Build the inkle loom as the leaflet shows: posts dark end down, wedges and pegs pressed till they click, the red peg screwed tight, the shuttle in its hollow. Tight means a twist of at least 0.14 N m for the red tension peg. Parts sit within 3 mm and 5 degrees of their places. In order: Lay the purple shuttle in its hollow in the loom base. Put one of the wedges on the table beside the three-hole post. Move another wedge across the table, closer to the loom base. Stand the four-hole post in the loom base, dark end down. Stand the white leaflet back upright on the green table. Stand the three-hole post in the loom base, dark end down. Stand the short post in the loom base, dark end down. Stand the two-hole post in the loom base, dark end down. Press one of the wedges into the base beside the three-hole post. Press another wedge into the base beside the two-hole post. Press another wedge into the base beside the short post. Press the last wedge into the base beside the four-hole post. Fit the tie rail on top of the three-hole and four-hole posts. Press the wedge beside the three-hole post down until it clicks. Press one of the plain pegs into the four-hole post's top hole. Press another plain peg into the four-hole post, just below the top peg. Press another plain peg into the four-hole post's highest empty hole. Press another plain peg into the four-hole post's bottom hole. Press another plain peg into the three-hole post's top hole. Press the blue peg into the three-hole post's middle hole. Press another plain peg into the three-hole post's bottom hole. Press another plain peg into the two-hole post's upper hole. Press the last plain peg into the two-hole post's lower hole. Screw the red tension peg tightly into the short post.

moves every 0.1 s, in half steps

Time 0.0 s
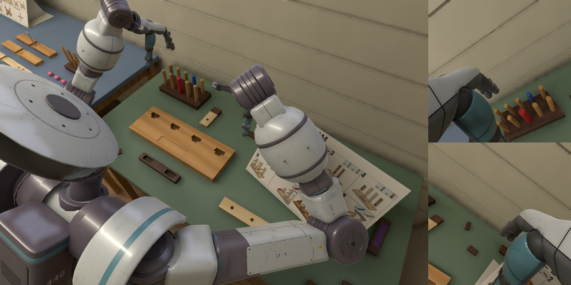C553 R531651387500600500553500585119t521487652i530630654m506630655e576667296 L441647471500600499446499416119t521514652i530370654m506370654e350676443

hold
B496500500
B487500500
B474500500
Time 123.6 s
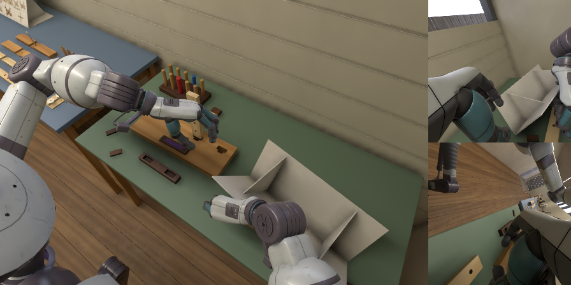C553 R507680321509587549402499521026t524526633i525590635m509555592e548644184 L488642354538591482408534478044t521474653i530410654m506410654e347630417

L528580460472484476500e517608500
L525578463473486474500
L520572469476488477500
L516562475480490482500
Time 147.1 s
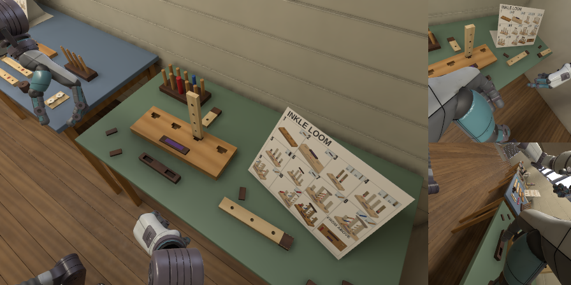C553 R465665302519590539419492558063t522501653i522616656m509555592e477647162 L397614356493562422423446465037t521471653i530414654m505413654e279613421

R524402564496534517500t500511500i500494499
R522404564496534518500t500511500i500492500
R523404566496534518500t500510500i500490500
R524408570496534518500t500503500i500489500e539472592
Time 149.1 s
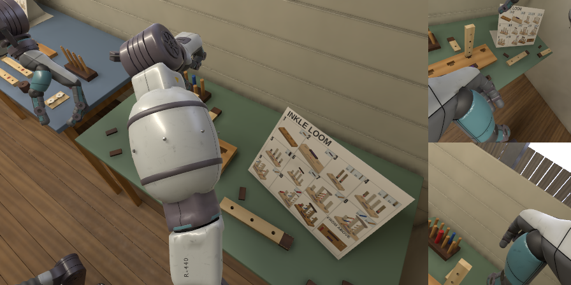C553 R483607392511595529540469586037t522518653i521598654m509555593e490615253 L397614356492562422423446465037t521471653i530414654m505413654e279613421

R509500603511540502500e468480597
R508504602511540502500e464482597
R509512597510540505500e460486594
R510518590512540504500
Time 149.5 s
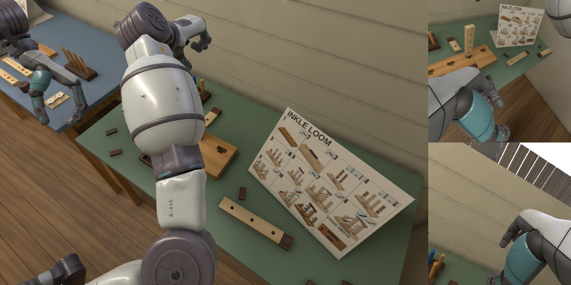C553 R485607412515594532563466570037t522518653i521598654m509555593e483610272 L397614356493562422423446465037t521471653i530414654m505413654e279613421

R509528582512540504500
R509536576510538505500
R507544570511538507500
R507552564513538506500
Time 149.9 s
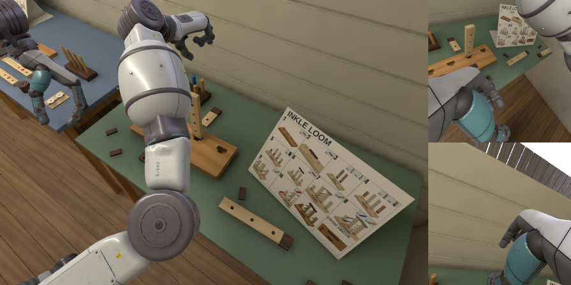C553 R487613428519592534581466548037t522518653i521598654m509555593e475611289 L397614356493562422423446465037t521471653i530414654m505413654e279613421

R506562555513538506500e462524563
R507572547514538508500e464524558
R505582537514538510500
R504592526514538510500
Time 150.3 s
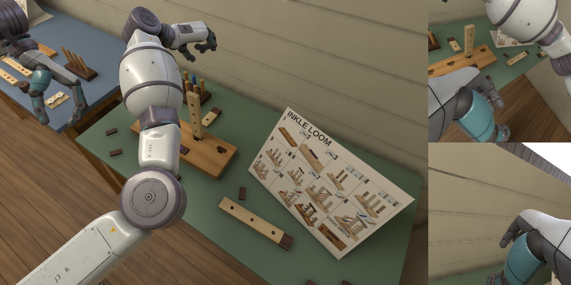C553 R488625438522590537592468522037t522518653i521598654m509555593e467616301 L397614356492562422423446465037t521471653i530414654m505413654e279613421

R503600518514536510500
R502606512514536510500e481556535
R501612504514536510500e485560527
R501614497514536510500e486566520
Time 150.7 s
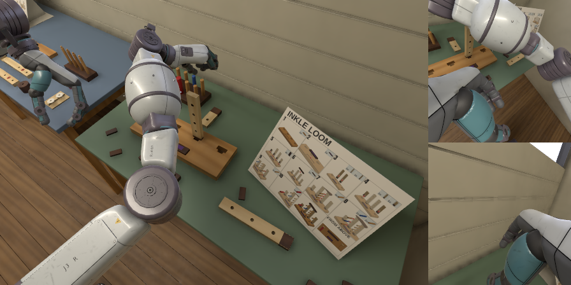C553 R488646441525588541597474495037t522518653i521598654m509555593e464628307 L397614356493562422423446465037t521471653i530414654m505413654e279613421

R498614494515534511500e487568518
R499618492515534511500e485572516
R499620492515534511500e483574513
R499618492515534511500e480570514
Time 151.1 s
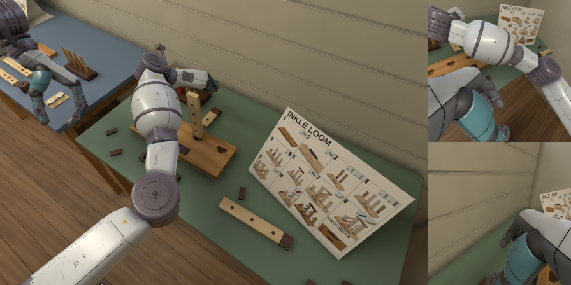C553 R488669439528585544594484470037t522518653i521598654m509555593e461642310 L397614356493562422423446465037t521471653i530414654m505413654e279613421

R497616493515532511500e480554516
R496612491514532510500e483528513
R499598492512528508500e485512512
R499578492509522507500e485518512
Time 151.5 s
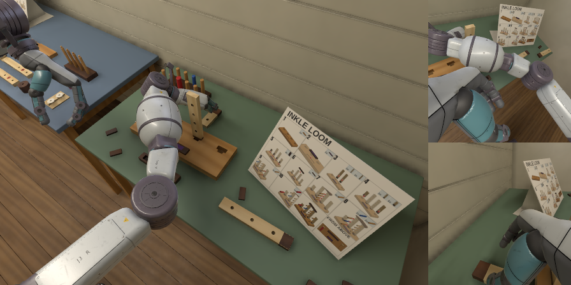C553 R488691438532582547586495450037t522518653i521598654m509555593e458650313 L397614356493562422423446465037t521471653i530414654m505413654e279613421

R498556494507516508500e488524507
R499542496504510505500
R499522498501506504500
hold
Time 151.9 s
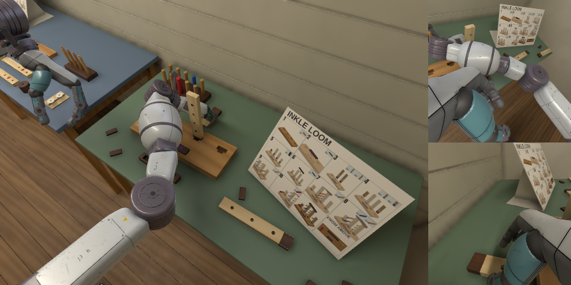C553 R488700437533582547582500442037t522518653i521598654m509555593e456654314 L397614356493562422423446465037t521471653i530414654m505413654e279613421

R500498500
R500500500
hold
R501504502
R501510502
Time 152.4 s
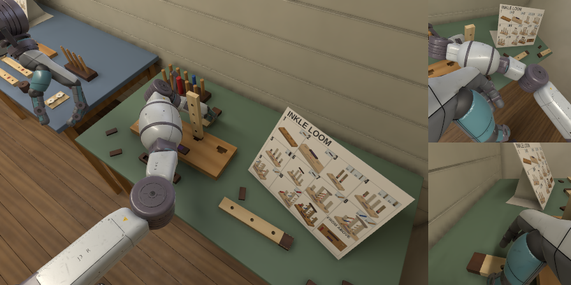C553 R488700437533582547582500442037t522518653i521598654m509555593e455654314 L397614356493562422423446465037t521471653i530414654m505413654e279613421

R501516504499500498500
R501520504
R504522505
R504522505502498499500
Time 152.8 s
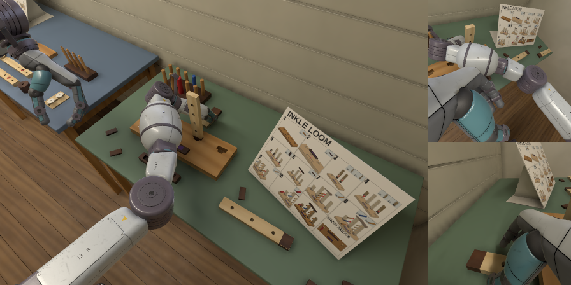C553 R488704438533582546582499442037t522518653i521598654m509555593e454656315 L397614356493562422423446465037t521471653i530414654m505413654e279613421

R503516503
hold
hold
hold
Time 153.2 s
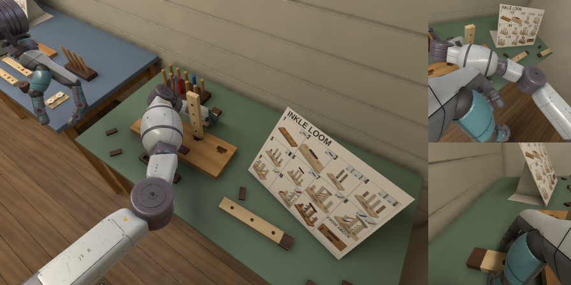C553 R489706438533582547582500443037t522518653i521598654m509555593e454658315 L397614356493562422423446465037t521471653i530414654m505413654e279613421

hold
R500504500
R500508500498500501500
R498512501
R498510501
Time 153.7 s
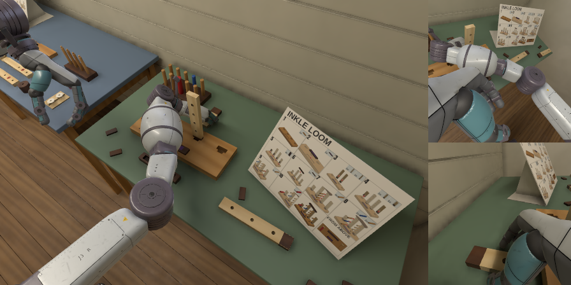C553 R488708438533582547582499443037t522518653i521598654m509555593e453658315 L397614356493562422423446465037t521471653i530414654m505413654e279613421

R500510500
R502508499
R502508499
R500506500
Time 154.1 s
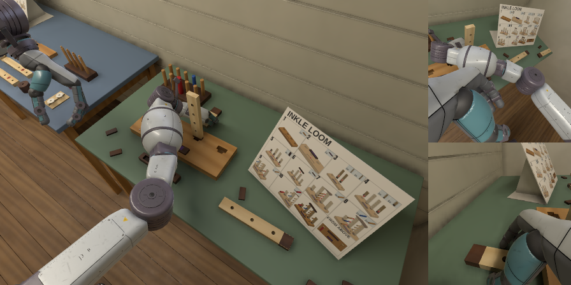C553 R488709438533582547582499443037t522518653i521598654m509555593e453659315 L397614356493562422423446465037t521471653i530414654m505413654e279613421

R500506500
R500506500
R500506500
R500500500
hold
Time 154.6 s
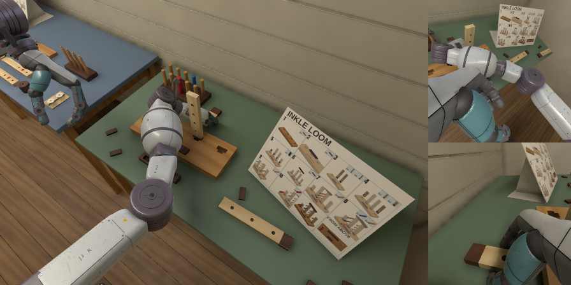C553 R488710438533582547582500443037t522518653i521598654m509555593e453660315 L397614355493562422423446465037t521471653i530414654m505413654e279613421

Rt499499500
hold
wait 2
R503498501t499500500
hold
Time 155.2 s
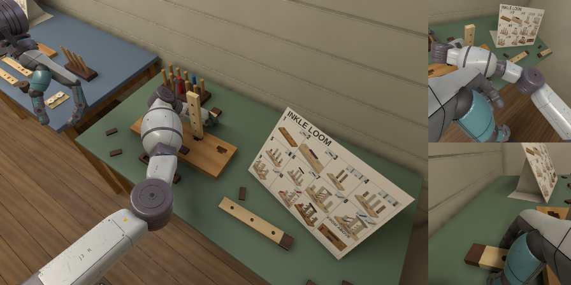C553 R488710438533582547582499443038t522518653i521598654m509555593e453660315 L397614356493562422423446465037t521471653i530414654m505413654e279613421

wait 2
Rt500502500i500498500
Rt500505500i500495500
hold
Rt500504500i500495500
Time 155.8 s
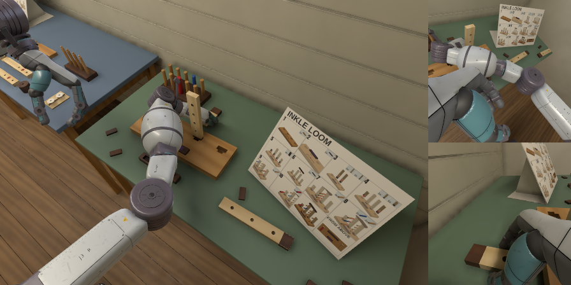C553 R489709438533582547582499443033t521521653i521594654m509555593e453660315 L397614356493562422423446465037t521471653i530414654m505413654e279613421

Rt500504500i500496500
Ri500496500
Rt500504500i500496500
Rt501504500i501496500
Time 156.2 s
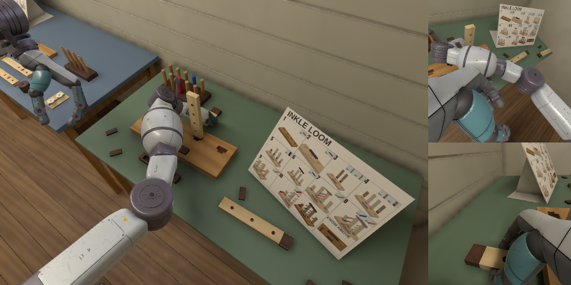C553 R489709438533582547582499443028t521524653i522591655m509555593e453660315 L397614356493562422423446465037t521471653i530414654m505413654e279613421

Rt501504500i501495500
Rt500504500i500501500
Rt501508499i501492499m500500498
Rt501517496i502483496m500499496
Rt502524494i504474493
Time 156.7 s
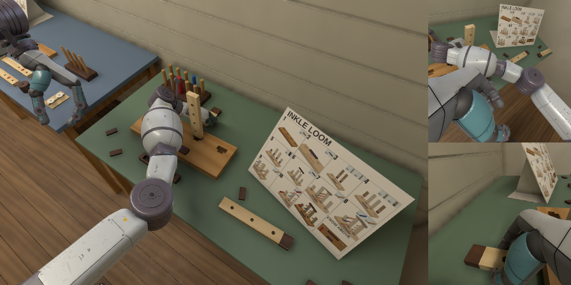C553 R489710438533582547582499443021t521529653i522588655m509554590e453660315 L397614356493562422423446465037t521471653i530414654m505413654e279613421

Rm500500496
Rt502525494i504474493m500500496
Rm500500496
Rm500500496
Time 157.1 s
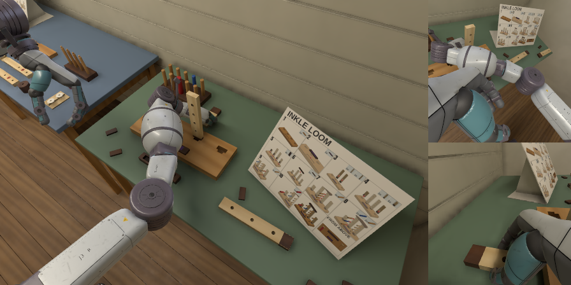C553 R489710438533582547582499443021t521529653i523587654m509554586e453660315 L397614356493562422423446465037t521471653i530414654m505413654e279613421

hold
Rt503526493m500500496 Lt500501500i499497501m501501500
Lt500510502i498487503m501510495
Rm500500496 Lt500523502i496476502m502528472
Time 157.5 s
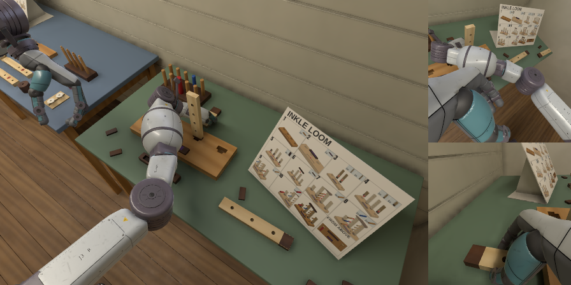C553 R489710438533582547582499443021t521529653i523587654m509554582e453660315 L397614356493562422423446465043t521476654i529406657m506419651e279613421

Lt500536500i493465499m502529454
Lt501530498i494469496m503519453
Rt503525493m500502499 Lt501522496m502505470
Lm500503487
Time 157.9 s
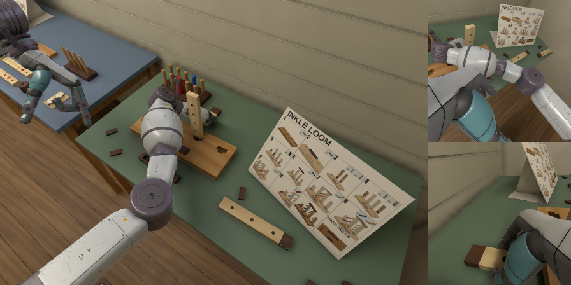C553 R489710438533582547582499443021t521529653i523587654m509555579e453660315 L397614356493562422423446465082t522510653i522372653m508444599e279613421

Lm500502492
Lm500501494
hold
hold
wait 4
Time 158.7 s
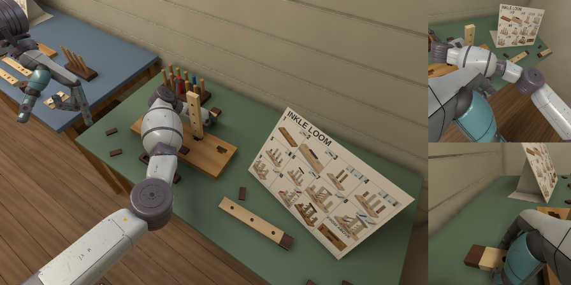C553 R489710438533582547582499443022t521529653i523587654m509556579e453660315 L397614356493562422423446465085t522514652i522371653m508446593e279613421

R499478498
R497454499
R496426500499498498500
R490412502e508452504
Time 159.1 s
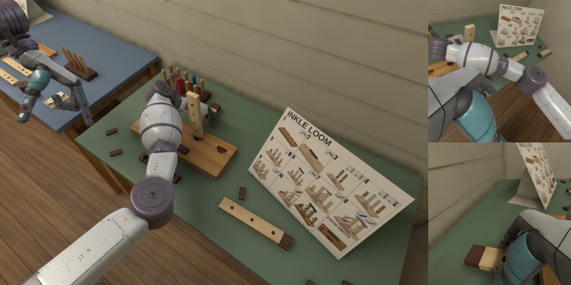C553 R488702438533582547582499443022t521529653i523587655m509556579e454656315 L397614356493562422423446465085t522514652i522371653m508446593e279613421

R484394504497496499500e507440506
R480386503497496499500e505424507
R476384505497494499500e503414507
R476384505497494497500e498416507
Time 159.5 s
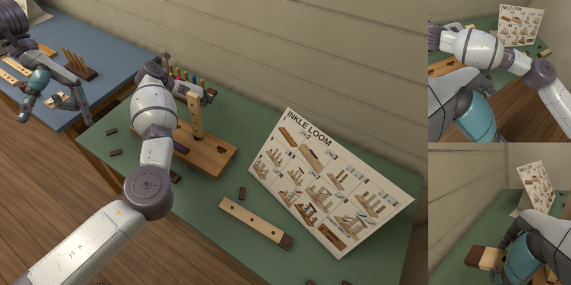C553 R484677439533582547584497446022t521529653i523587655m509556579e456642316 L397614356493562422423446465085t522514652i522371653m508446593e279613421

R475386503497494497500e496424506
R477386500497494497500e494414502
R483384494495492498500e498412494
R486384486495490498500e503416486
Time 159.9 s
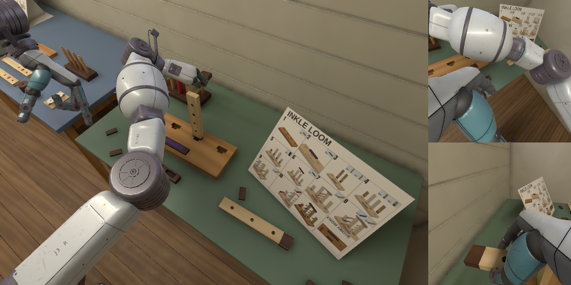C553 R480654439532583546587493450022t521529653i523587655m509556579e455625316 L397614356493562421423446465085t522514652i522371653m508446593e279613421

R492386478494488496500e510416475
R497386469493486494500e515410465
R504390460492484495500e522418456
R510394452492484495500e527428447
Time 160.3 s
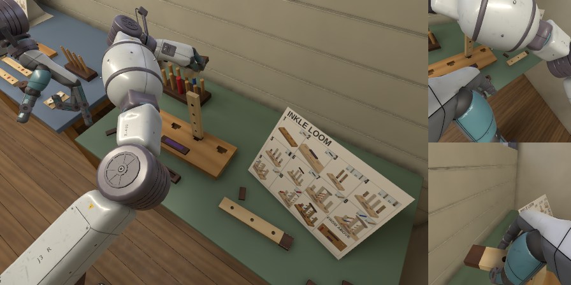C553 R480632432531584545591488460022t521529653i523587654m509556579e458609309 L397614356493561421423446465085t522514652i522371653m508446593e279613421

R516398445491482493500e533436439
R519402437488480492500e536442431
R520406433488478492500e538448426
R516408430488478492500e535448423
